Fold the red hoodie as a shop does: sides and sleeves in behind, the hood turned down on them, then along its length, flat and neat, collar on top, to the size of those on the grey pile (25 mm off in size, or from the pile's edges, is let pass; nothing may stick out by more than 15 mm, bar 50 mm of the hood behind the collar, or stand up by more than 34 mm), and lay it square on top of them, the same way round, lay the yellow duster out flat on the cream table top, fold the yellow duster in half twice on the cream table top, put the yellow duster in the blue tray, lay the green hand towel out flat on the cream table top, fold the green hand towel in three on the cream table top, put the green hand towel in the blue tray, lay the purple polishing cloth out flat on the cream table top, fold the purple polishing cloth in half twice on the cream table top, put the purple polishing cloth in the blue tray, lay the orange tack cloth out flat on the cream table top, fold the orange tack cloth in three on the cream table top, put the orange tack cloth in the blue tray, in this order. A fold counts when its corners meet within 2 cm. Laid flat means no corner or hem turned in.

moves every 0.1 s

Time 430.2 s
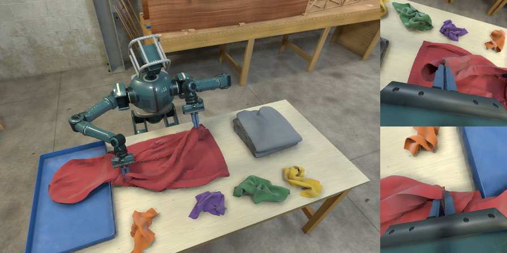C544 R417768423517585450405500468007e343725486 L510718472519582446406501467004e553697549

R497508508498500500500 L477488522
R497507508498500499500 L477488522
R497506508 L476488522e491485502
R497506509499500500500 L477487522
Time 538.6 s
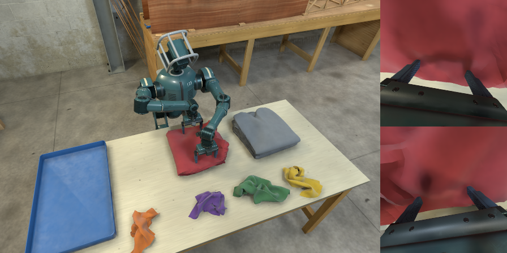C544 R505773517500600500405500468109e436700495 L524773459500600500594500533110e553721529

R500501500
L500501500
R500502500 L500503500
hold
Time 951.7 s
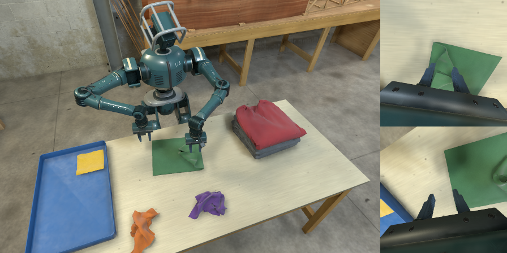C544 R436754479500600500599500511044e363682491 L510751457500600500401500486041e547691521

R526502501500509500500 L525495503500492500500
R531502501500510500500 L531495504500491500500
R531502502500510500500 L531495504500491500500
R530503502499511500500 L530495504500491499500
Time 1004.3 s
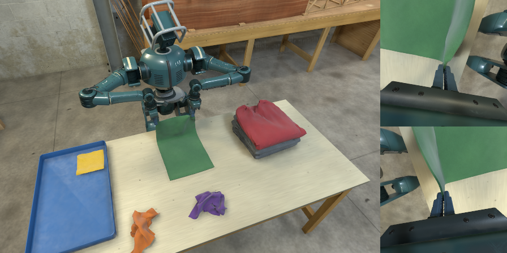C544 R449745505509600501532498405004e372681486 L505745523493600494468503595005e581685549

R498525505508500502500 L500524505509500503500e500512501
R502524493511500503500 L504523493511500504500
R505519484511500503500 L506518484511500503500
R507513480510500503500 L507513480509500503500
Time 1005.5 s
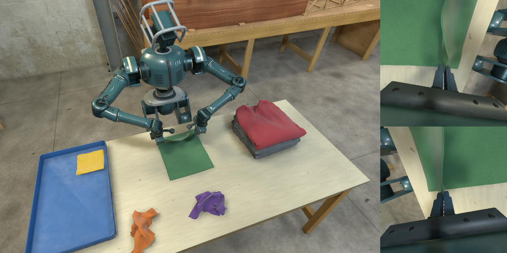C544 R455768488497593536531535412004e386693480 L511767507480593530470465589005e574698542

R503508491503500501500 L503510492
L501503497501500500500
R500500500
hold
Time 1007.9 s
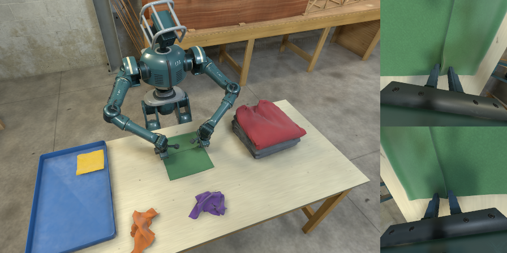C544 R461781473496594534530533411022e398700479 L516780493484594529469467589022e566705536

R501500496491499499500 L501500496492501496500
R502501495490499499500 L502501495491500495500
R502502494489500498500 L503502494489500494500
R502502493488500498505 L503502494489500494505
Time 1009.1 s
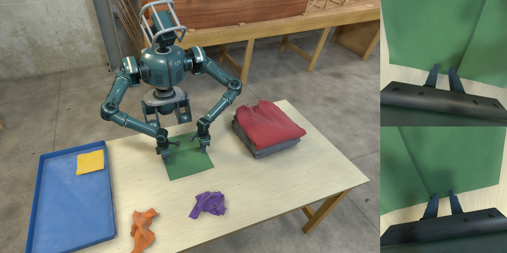C544 R465781462502600495532495405030e397695478 L522781482502600495467506594030e568699537

R506474488 L505473486500500500500
R506469488501500500500 L505468487
R505469488 L505469488
R505469488 L506469487501500500500
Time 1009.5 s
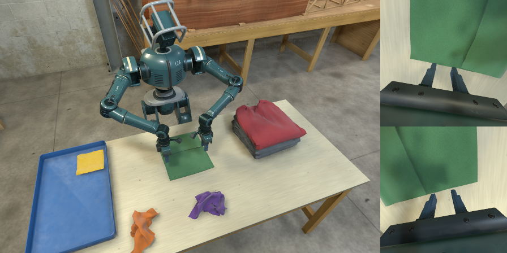C544 R467768456502600496532496405036e397690477 L524766476502600495467505594036e569693536

R503471489501500500500 L506472488
R502482493 L503483492
hold
R500500500
hold
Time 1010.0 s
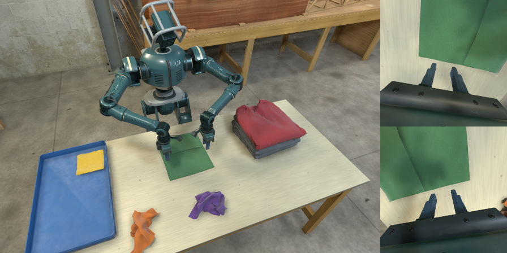C544 R468761454502600497532497405036e398686477 L525760473502600496467505594036e568690535

R501501498500500501506 L501501499500500500506
R504505489501500501500 L504505490502500501500
R508509479503500501500 L508509480503500501500
R510511474503500501500 L509511476503500501500
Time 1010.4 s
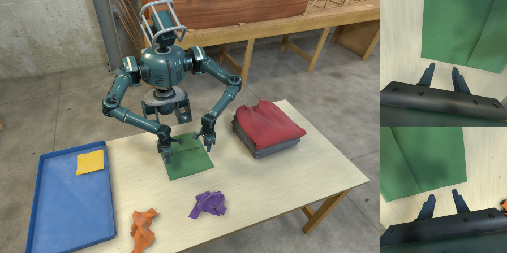C544 R469763451501600498532498405042e402688477 L526762470501600498467502594042e565691532

R511511475503499501500 L509511476503500501500
R511510475503499501500 L508512477503500501500
R512510475502500501500 L508512476503500501500
R512510475502500501500 L508512476503500501500
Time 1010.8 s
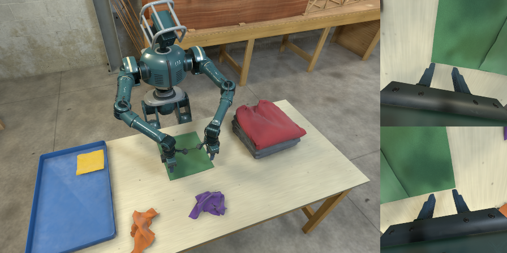C544 R475768438499600504532504405042e416693477 L531768458499600504467496594042e555696526

R510509476502500501500 L508511477502501501500
R506506485 L505507486
L502502494500500499500
L500500499
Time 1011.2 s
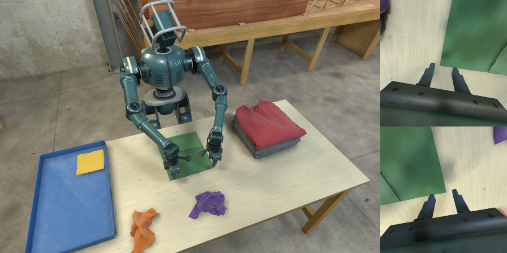C544 R478771431498600506532507406042e428697480 L533771452498600506468493595042e544699521

hold
hold
hold
R500502500 L500502500
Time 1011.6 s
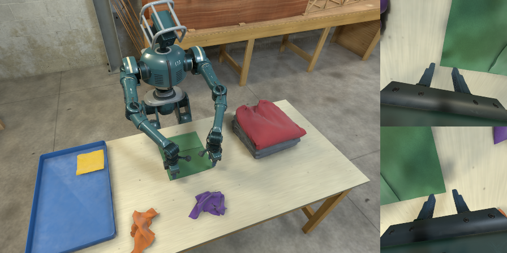C544 R478771431498600506532506406042e428697480 L533771452499600506468494595042e544699521

R500508500e502507500 L500508500e500508500
R500516500e503515501 L500516500e500516499
R500522500e503520501 L500522500e498519499
R500518500e502517500 L500518499e499516499
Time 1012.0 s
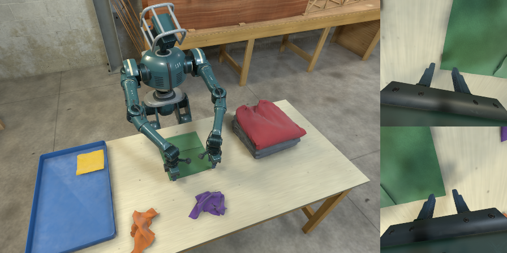C544 R478777431498600506532506406042e428703480 L533778452499600506468494594042e543705521

R500515500500500500500e501515500 L500515500e501516500
R500510500e499513499 L500510500e503514500
Re498507499 Le503507500
hold
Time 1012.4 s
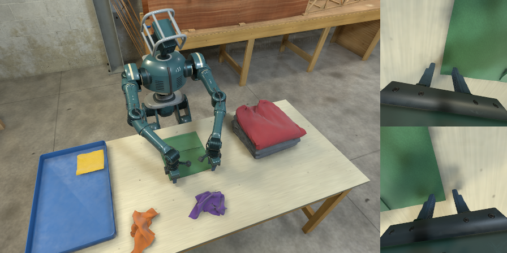C544 R478782431498600506532507406042e428708480 L533782452499600506468494595042e544710521

R500500500 L500500500
hold
hold
R499505500 L501504500500500501500
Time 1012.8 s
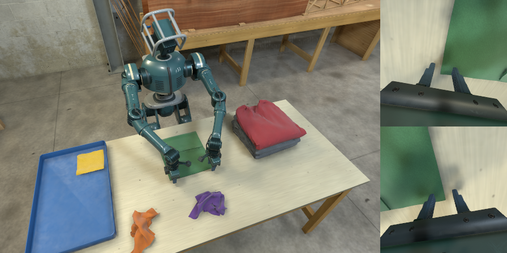C544 R478782431498600506532506406042e428708480 L533782452499600506468494595042e544710521

R499508500501500500500 L501508499
R499506500 L501506499
hold
R500500500 L500500500
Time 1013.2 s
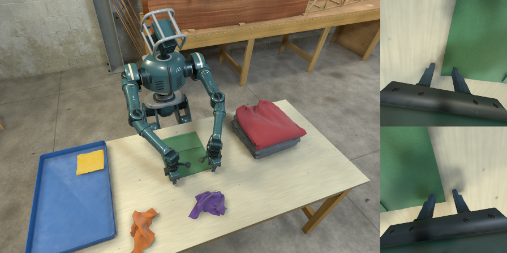C544 R478784431498600507532507406042e429710480 L533784452498600506468493595042e543711521

hold
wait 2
R500501500 L500501500
R500502500 L500502500
R500503500
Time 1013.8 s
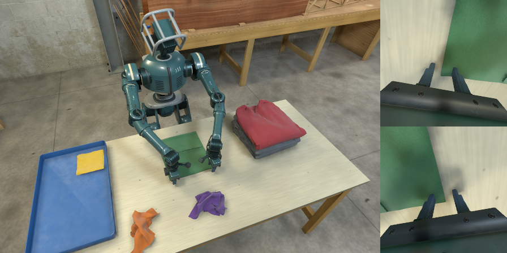C544 R478784431498600507532507406042e429710480 L533784452498600506468493595042e542712521

R500503500 L500502500
R500503500 L500503500
hold
R500504500 L500503500
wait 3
R500503501500500500495 L500504501500500500496
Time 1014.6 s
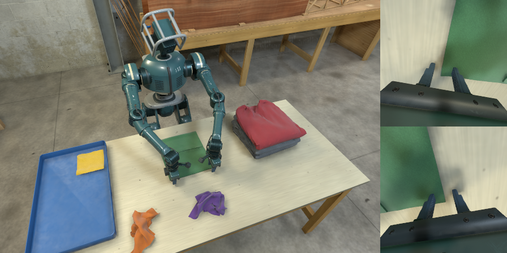C544 R478784431498600507532507406042e430710481 L533784452498600506468494595042e542712521

R500503502 L500504502
R499503503500500500494 L499503503501500500491
R499503503 L499503503
R499503502501500500496 L500503502500500500495
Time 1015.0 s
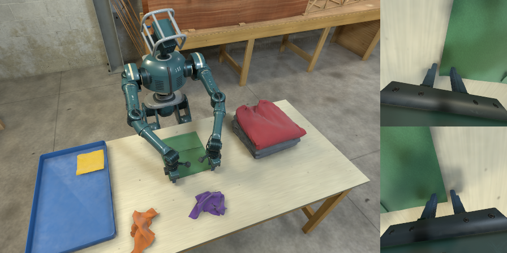C544 R477784432498600506532507406032e427710480 L533784453498600507468493594032e543712521

R499503503 L500503503
R499504503500500500495 L500503502500500500494
R499503503 L499503503
R499503502500500500493 L499503502500500500494
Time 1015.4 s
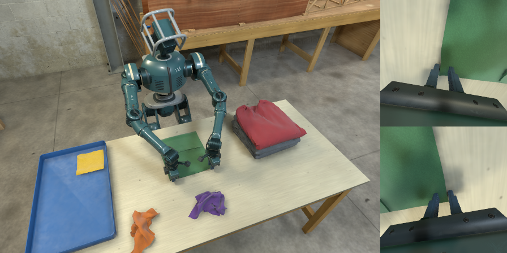C544 R477784433498600507532507406023e426709480 L533784454498600507468493595022e545711522

R499504503 L500503502
R498504503500500500495 L500503503500500500493
R498503503 L500503503
R498503503501500501492 L499503503501500501495
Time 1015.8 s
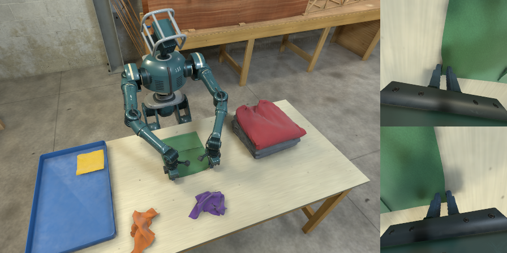C544 R477784434498600507532507406015e424709479 L533784455498600506468493595014e547711523

R498504504501500501493 L499503504
R499504504501500501497 L499504504501500500496
R498504504 L499503503
L499504503
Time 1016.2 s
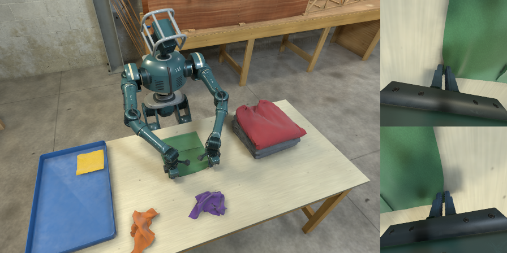C544 R477784436498600507532508406008e423709479 L532784456498600507468493595008e548711523

R498504502 L500504503
L500503502
hold
hold
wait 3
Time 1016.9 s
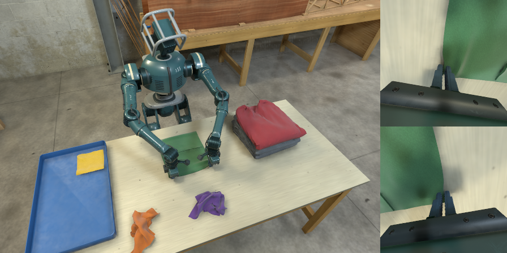C544 R476784436498600508532508406007e423708479 L532784456497600507468492595008e549711523

R498495503499500500500 L500495503499499500500
R497486506497500499500 L500486504497499499500
R498481505495500499500 L499481504495500498500
R499482503495499499500 L498481503495500498495
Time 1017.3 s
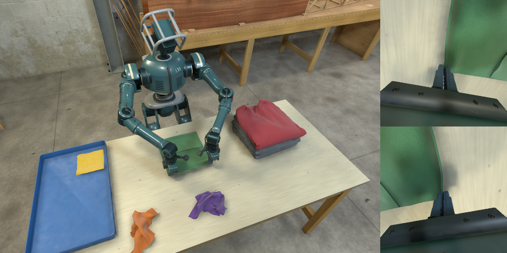C544 R476778438499600502532502405004e417704477 L531778458500600502468498595004e555707526

R500489502 L499489502
hold
hold
hold
L500500500
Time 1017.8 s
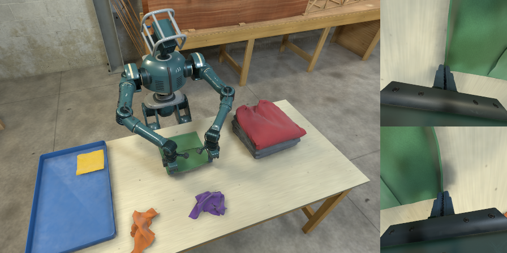C544 R476776438499600501533501406004e415702477 L531776458500600501468499595003e557705527

hold
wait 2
R498490503504501500500 L499490503503500502500
R497479507507501501500 L497480506506500503500
R496475508508500501500 L497476507507500503500
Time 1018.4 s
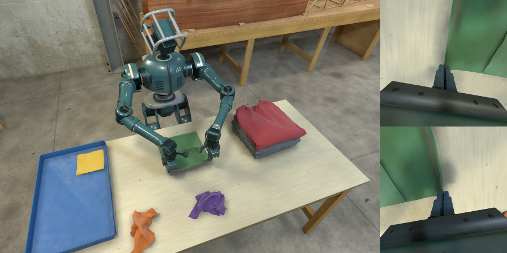C544 R475771439499600506532506405004e414700477 L531772459497600505468494594003e557704527

R496477510508500501500 L496477508507500503500
R495479512504501500500 L495480511503500502500
R495482517499500499500 L494482516499500501500
R494483519497500498500 L494482519497500500500
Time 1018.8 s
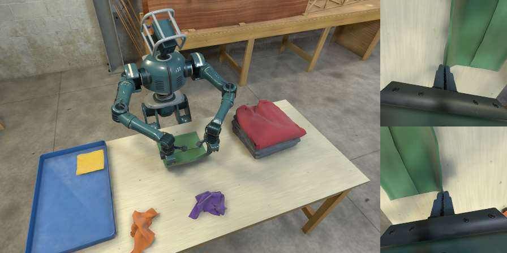C544 R473762445499599512532511406004e409696476 L529762464494599509468490594003e561699529

R493484519497500498500 L494483519497500500500
R492486520497500498500 L493486520496500500500
R493489522496500498500 L492489522496500499500
R493490523495500498500 L493489523495500499500
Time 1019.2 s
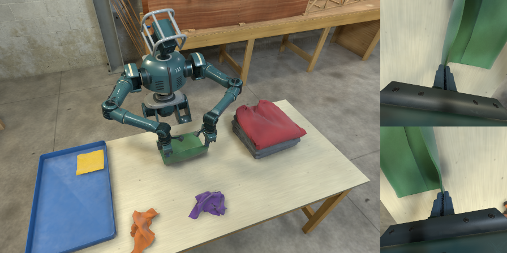C544 R470756454502600506532505405004e398692477 L525756473496600503468496595003e569695535

R492491525495500498500 L493490524495500499500
R493493525496500498500 L492493525495500500500
R493496525497500498500 L491496525496500500500
R492498525497500498500 L491498525496500499500
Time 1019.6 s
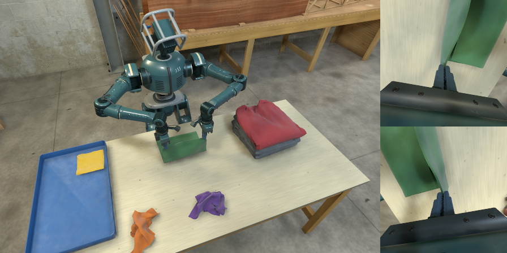C544 R466752465506600499532497405004e389689479 L522752484497600495468504595003e575693542

R492499526496500498500 L492499526496500499500
R492502526496500498500 L492502527495500499500
R492505526496500498500e487498505 L492505526495500499500
R492507525496500498500 L491508524495500500500e506501509
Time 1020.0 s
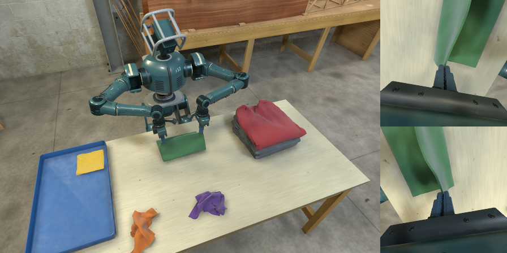C544 R462753477509599492532489406004e383689481 L518753496498599487468512594003e580694547

R492507524495500498500 L491508524495500500500
R493509524495500498500 L492509524495500499500
R493512523496500498500 L492512523496500499500
R493514523497500498500 L493514521496500499500
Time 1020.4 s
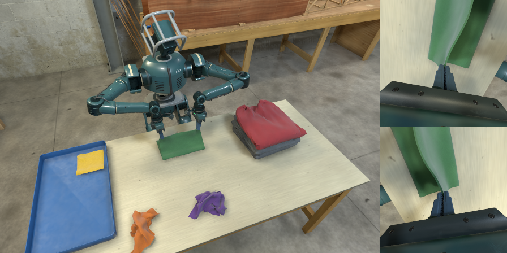C544 R459757487513598485531481407004e379691483 L514757506499598480468519593003e582695550

R493515521497500498500 L494515520496500499500
R493517519497500498500 L495517519496500499500
R494519517497500498500e501510499 L496519516496500500500
R495521515497499499500 L496520515497501500500
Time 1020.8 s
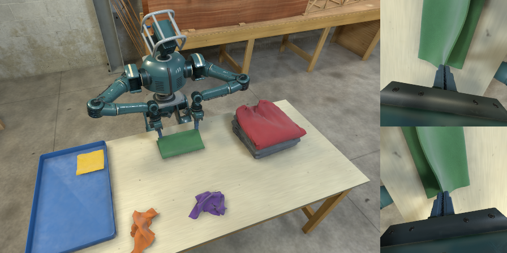C544 R456765496516597480530476408004e378695483 L511765515500596474468525591003e582700551

R495519514497499499500 L495519514497501499500
R496512509498500499500 L497512510
L499503503499500500500
hold
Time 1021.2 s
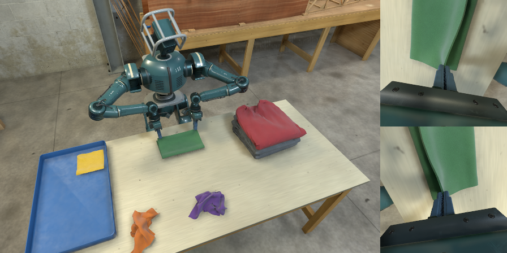C544 R454770500517596477531473409004e378699483 L510770519501596471469528591003e582704551

hold
R499505501 L500505501
R499510503 L499510503
R499511504 L498512504
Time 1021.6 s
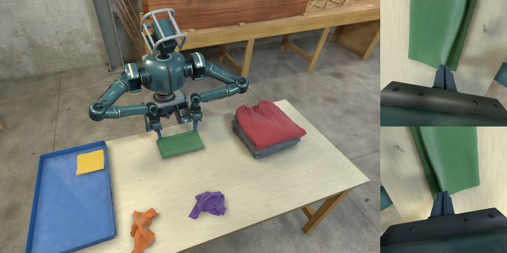C544 R454772501517596477531473409004e379701483 L510773519501596471469528591003e582705551

R499511504 L498512503
R498514503 L498514503
R498515503 L499515504
R499509502 L500510503
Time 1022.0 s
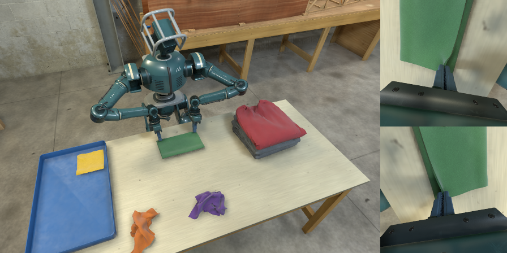C544 R453778502517596477531473409004e379705483 L509779521501596471469528591003e581710551

hold
hold
hold
R498502503499499500500 L499500502500499500500
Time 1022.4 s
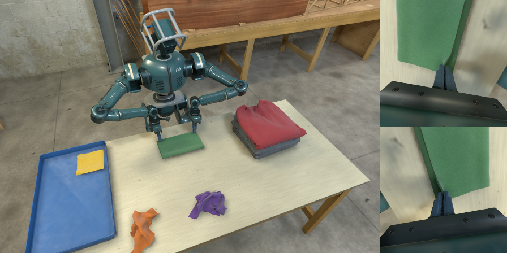C544 R453779502517596477531473409004e379705483 L509779521501596471469528591003e581710551

R497503505 L498501505
R498502504
hold
hold
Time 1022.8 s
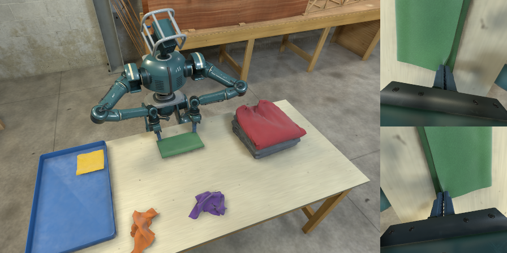C544 R452780504517596476531472409004e379706483 L509780522501596471468528591003e581711551

R500500501501500500514 L500499501501500500515
R500500502502500501500 L500499501502500500500
hold
R501501502502500501500 L499500501502501500500
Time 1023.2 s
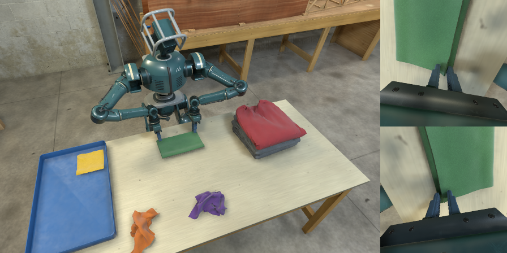C544 R452780504516596478532474409018e379706483 L509779523501596473469526591018e581710551

R500501504504500501500e502496498 L498501504504501501500
R498501506506500501500 L498501505505500502500
R498501507506500502500 L499502506506500502500
R498501508506500502500 L498502507506500502500
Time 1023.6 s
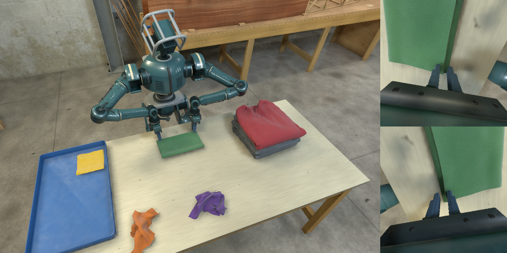C544 R452780507514598486532483407018e379705483 L508780525498598481469518593018e581710551

R498501508506500502500 L498501507506500502500e500496499
R498501507506500502500 L498501507506500502500
R498502506506500502500 L498501507505500502500
R497501507506500502500 L498500508505500502500
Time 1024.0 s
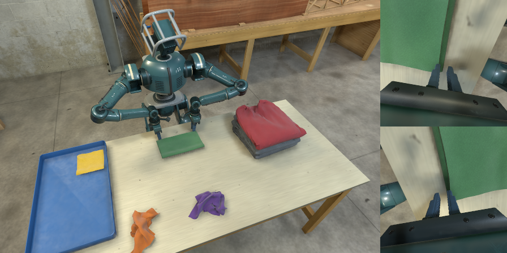C544 R451781510511599496532492406018e379705483 L507781528495599489468509594018e581709551

R496500510506500502500 L497499510507500502500
R496497511507500502507 L496497512508500502507
R497487508507500502500 L498488508507500502500
R499477503505500502500 L500478503505500502500
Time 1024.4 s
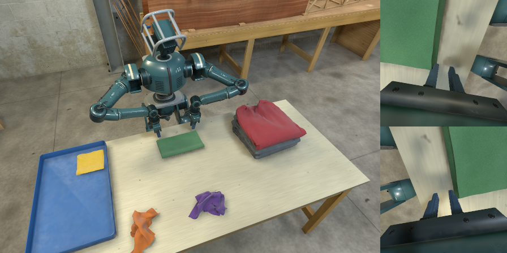C544 R449777514508600505532502405025e378703483 L506777532492600499468498595025e581708552

R499474501504500502500 L501474501505500502500
R499474499504500501515e496481501 L502474499504500501515
R501476492503500501500 L504476493502500500500
R503477485 L508477487501500500500
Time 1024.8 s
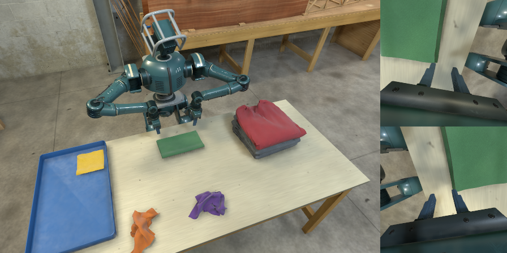C544 R449766512506599510533507406040e377696483 L507765530490599504468493595040e583702552

R504478481 L510478484
R504478481 L509478484e502484502
R504478482 L509478483
R503480484 L509480484
